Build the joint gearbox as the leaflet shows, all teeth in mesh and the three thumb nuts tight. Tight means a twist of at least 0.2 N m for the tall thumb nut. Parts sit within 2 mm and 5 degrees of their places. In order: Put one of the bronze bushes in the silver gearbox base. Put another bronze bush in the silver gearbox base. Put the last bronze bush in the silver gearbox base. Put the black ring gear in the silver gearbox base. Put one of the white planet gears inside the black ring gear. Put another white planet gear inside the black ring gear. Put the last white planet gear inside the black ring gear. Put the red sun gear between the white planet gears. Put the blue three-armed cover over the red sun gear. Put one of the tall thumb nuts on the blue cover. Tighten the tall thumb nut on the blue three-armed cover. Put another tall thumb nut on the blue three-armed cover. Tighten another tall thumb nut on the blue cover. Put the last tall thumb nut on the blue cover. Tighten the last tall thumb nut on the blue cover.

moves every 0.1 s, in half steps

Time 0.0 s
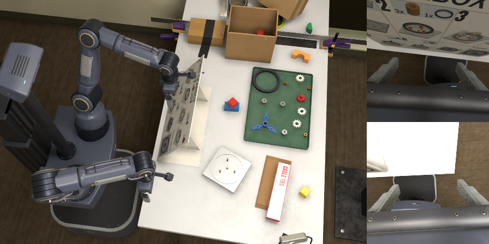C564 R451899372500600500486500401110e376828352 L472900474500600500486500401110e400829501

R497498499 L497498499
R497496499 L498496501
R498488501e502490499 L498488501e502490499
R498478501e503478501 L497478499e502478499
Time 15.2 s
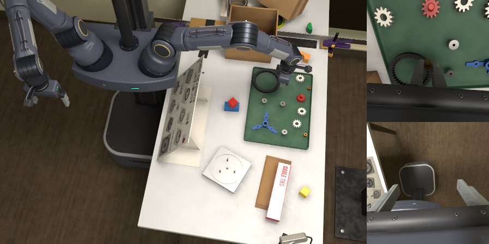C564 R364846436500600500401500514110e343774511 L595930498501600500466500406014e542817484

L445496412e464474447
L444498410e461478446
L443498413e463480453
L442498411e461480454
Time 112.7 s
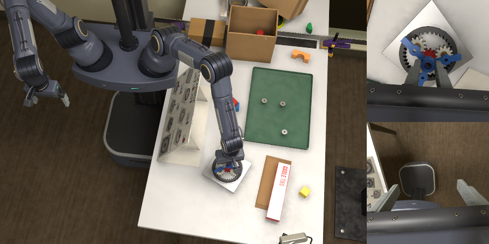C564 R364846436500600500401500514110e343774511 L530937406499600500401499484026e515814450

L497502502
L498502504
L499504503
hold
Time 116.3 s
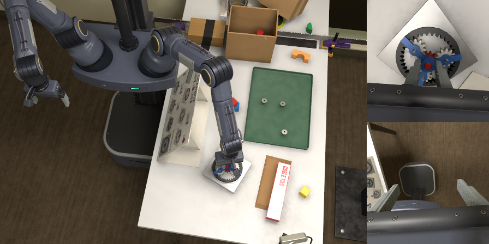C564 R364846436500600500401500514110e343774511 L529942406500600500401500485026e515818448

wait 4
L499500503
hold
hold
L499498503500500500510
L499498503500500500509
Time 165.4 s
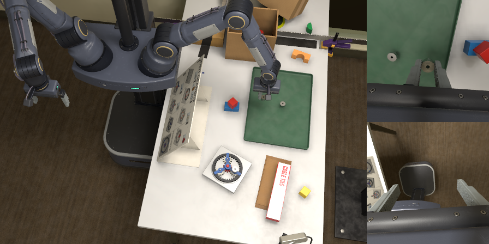C564 R364846436500600500401500514110e343774511 L572927481500600500400500509023e535801497

L454480432500404500500
L453492430500402500500
L455496434498402501500
L456498435498402501500
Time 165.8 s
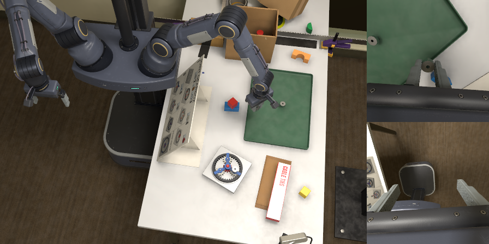C564 R364846436500600500401500514110e343774511 L563925466500600500419500441023e528798484

L457500437500402500500
L459498439500404500500
L459498439500404500500
L456498438500402500500
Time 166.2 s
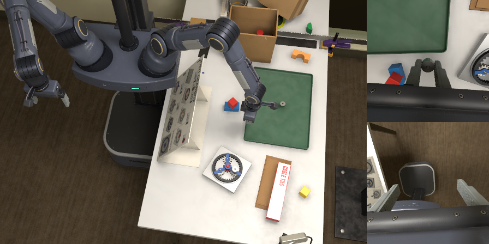C564 R364846436500600500401500514110e343774511 L553925452500600500479500402023e520798470

L459498439500404500500
L456498435498402501500
L455498434498402501500
L453498430500400500500
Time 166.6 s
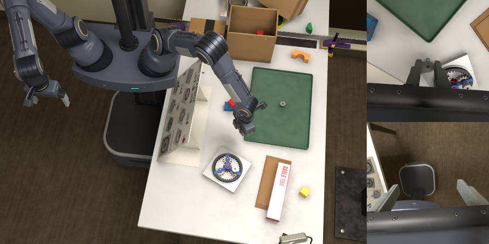C564 R364846436500600500401500514110e343774511 L544925438500600500549500413023e509799458

L451500427500402500500
L448506424500406500500
L448514424500410500500e434532445
L460526440500430500500
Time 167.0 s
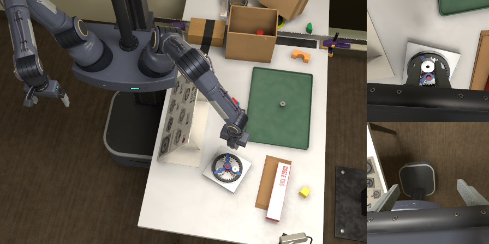C564 R364846436500600500401500514110e343774511 L534927421500600500593500464023e494805445

L472536459499448498500
L485534478499466498500
L493524493498484501500
L497512499
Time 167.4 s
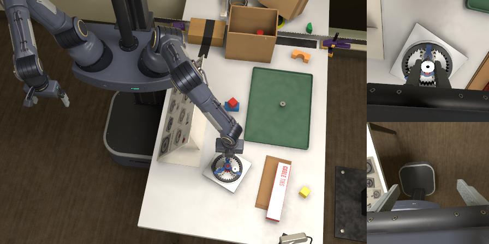C564 R364846436500600500401500514110e343774511 L530934415500600500600500491023e490812439

hold
hold
L499500503
L499502503502500499500
L501504502
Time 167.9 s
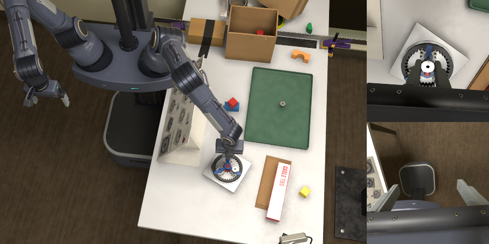C564 R364846436500600500401500514110e343774511 L530935415500600500600500491023e490813439

L501504502
L499504503
hold
L499500503
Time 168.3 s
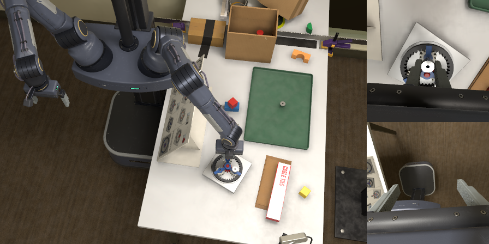C564 R364846436500600500401500514110e343774511 L530936415500600500600500491023e490814438

L499502503
hold
L498502501
L498502501
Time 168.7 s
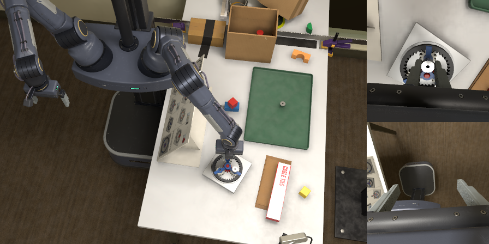C564 R364846436500600500401500514110e343774511 L530937415500600500600500491023e490814438

L499504503
L501504502
hold
hold
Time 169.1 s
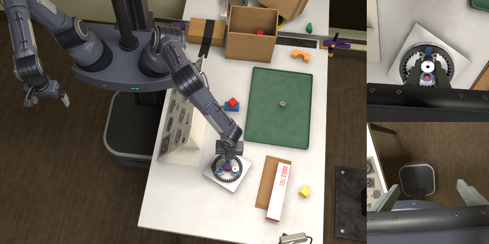C564 R364846436500600500401500514110e343774511 L530938415500600500600500491023e491815438

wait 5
L498498501500504500500
L498498501500532500500
L498498501500564500500
L499498503500590500500
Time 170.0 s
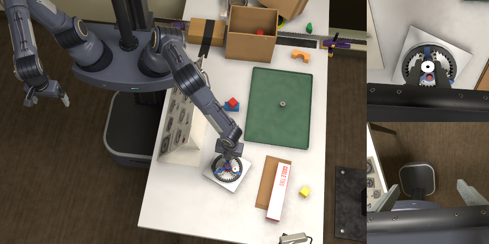C564 R364846436500600500401500514110e343774511 L530938415500600501595500468023e492814439

L499498503500604500500
L499498503500608500500
L498498501501610502500
L498498501501610502500
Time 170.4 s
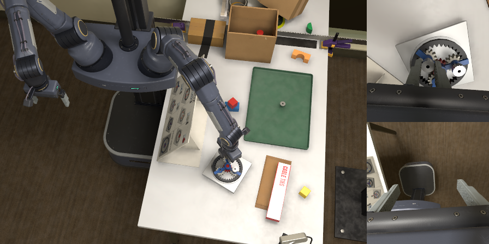C564 R364846436500600500401500514110e343774511 L530938415501600501545500411023e499812442

L498498501499614503500
L498498501499610503500
L499498503501612502500
L499498503500610500500
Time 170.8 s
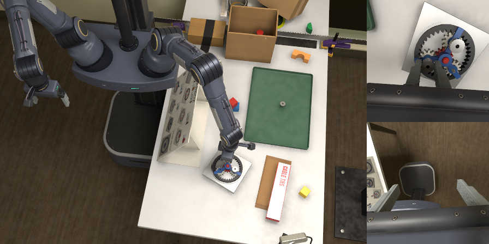C564 R364846436500600500401500514110e343774511 L530938415500600501463501407023e507811447

L499498503500610500500
L499498503500610500500
L499498503501612502500
L499498503501610502500
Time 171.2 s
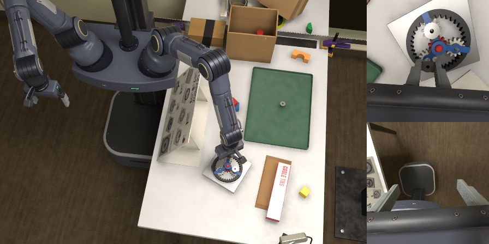C564 R364846436500600500401500514110e343774511 L530938415500600501407500464023e514811451

L499498503500612500500
L499498503500612500500
L499498503500608500500
L499498503500608500500
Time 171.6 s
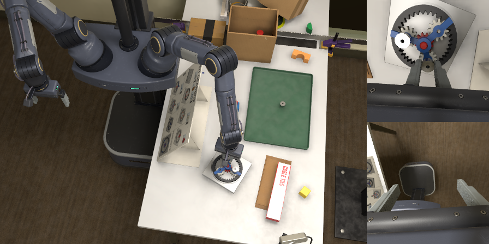C564 R364846436500600500401500514110e343774511 L530938415501600501411500545023e520813456

L499498503501610502500
L499498503501612502500
L499498503501612502500
L499498503500612500500
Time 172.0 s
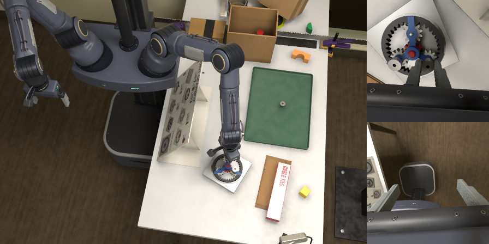C564 R364846436500600500401500514110e343774511 L530938415500600501472499596023e526815460

L499498503500612500500
L499498503501610502500
L499498503500610500510
L501498502500600500507
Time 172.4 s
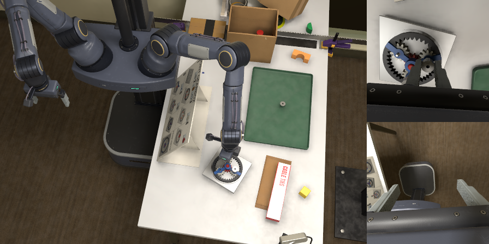C564 R364846436500600500401500514110e343774511 L530938415500600501551499586023e531818464

L500498500500586500500
L498498501500548500500
L497498502500516500500
hold
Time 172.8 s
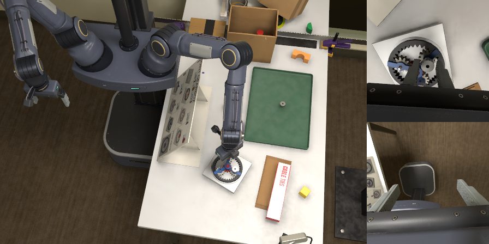C564 R364846436500600500401500514110e343774511 L530938415501600501581499558030e533820466

hold
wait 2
L498498501498468501500
L498498501498434501500e494496494
L498498501500410500500
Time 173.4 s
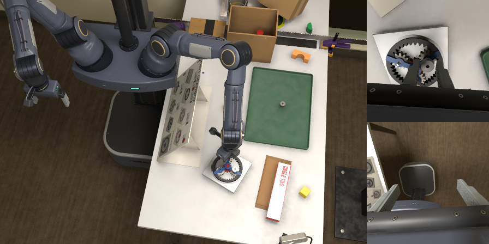C564 R364846436500600500401500514110e343774511 L530938415500600500565500576030e533819465

L498498501500400500500
L498498501499390498500
L499498503499390498500
L499498503500392500500
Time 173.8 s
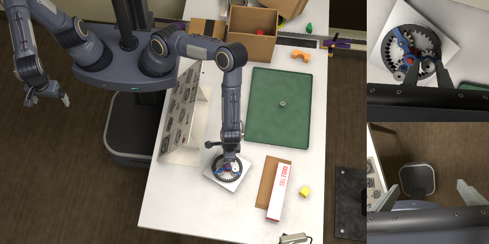C564 R364846436500600500401500514110e343774511 L530938415501600500493500600030e528816461

L499498503500390500500
L498498501500390500500
L498496501500390500500
L498496501500390500500
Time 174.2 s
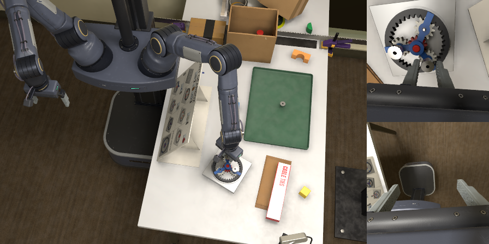C564 R364846436500600500401500514110e343774511 L530938415500600500422500562030e522813457

L498498501500392500500
L499500503500390500500
L499498503500392500500
L498498501500390500500
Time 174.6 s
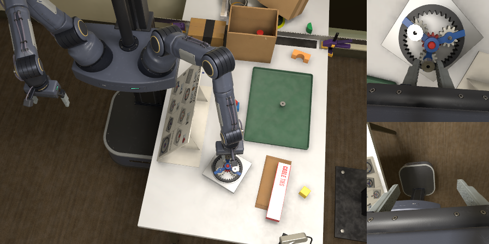C564 R364846436500600500401500514110e343774511 L530938415500600500401500486030e516812453

L498498501500392500500
L498498501501392497500
L499498503502390499500
L498498501500392500500
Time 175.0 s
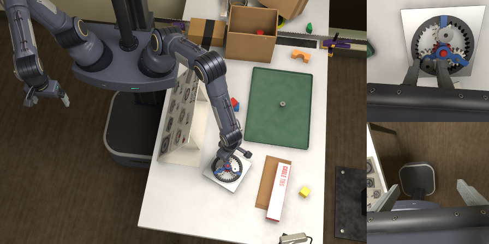C564 R364846436500600500401500514110e343774511 L530938415500600501442501418030e509811448

L501498502499392498500
L499498503499392498500
L498498504500390500500
L498498501500394500500
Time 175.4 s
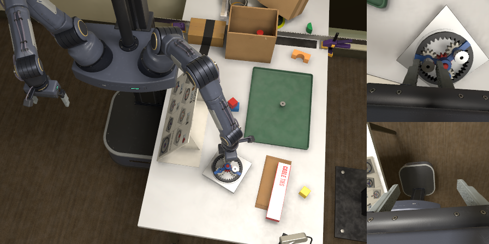C564 R364846436500600500401500514110e343774511 L530938415500600501519501402030e502812444

L500498500499392498500e472506483
L498500501499390498500
L499498503499392498470
L499498503500404500500
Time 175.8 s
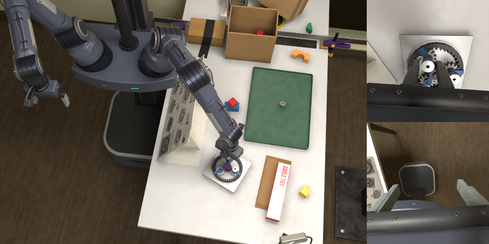C564 R364846436500600500401500514110e343774511 L530938415501600501584500446030e495813440

L498498501500418500500
L498500501499452498500
hold
L499498503
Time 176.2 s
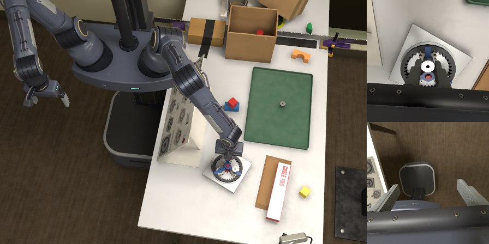C564 R364846436500600500401500514110e343774511 L530938415501600500598499483024e491815438

hold
hold
hold
L499498503500532500500
L499498503500566500500
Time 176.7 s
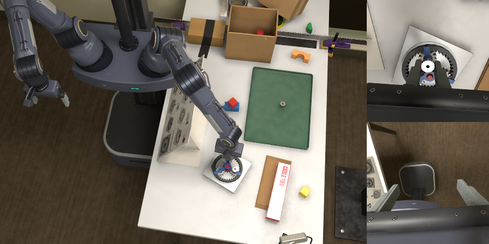C564 R364846436500600500401500514110e343774511 L530938415501600500594499467023e492814438

L499498503501588502500
L499498503501604502500
L499498503501610502500
L499498503501610502500
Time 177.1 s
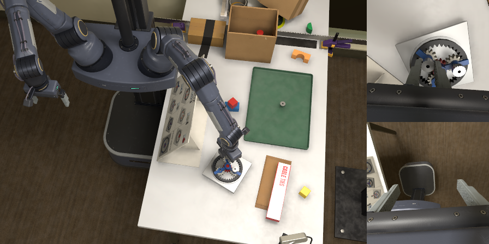C564 R364846436500600500401500514110e343774511 L530938415501600501546500411023e499812442

L499498503500610500500
L499498503500610500500
L499498503501608502500
L499498503501608502500
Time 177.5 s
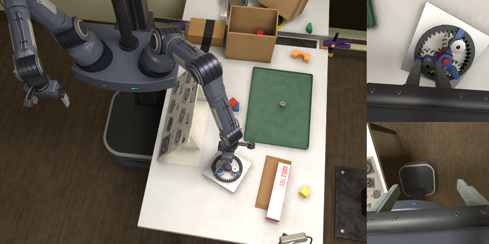C564 R364846436500600500401500514110e343774511 L530938415500600500467500406023e506811446

L499498503501608502500
L499498503500610500500
L499498503500610500500
L499498503500610500500
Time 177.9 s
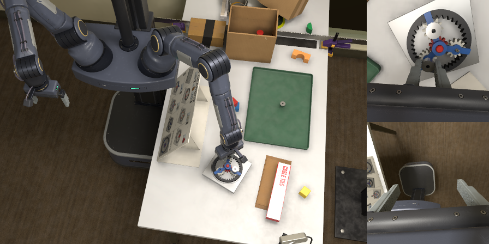C564 R364846436500600500401500514110e343774511 L530938415500600500409500459023e513811451

L498498501500608500500
L498498501500610500500
L498498501500610500500
L498498501500608500500
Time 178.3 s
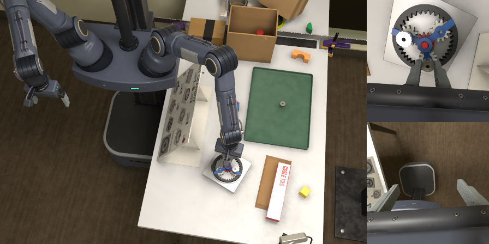C564 R364846436500600500401500514110e343774511 L530938415500600500408500539023e519812455

L499498503500608500500
L498498501500610500500
L498498501500608500500
L498498501500610500500
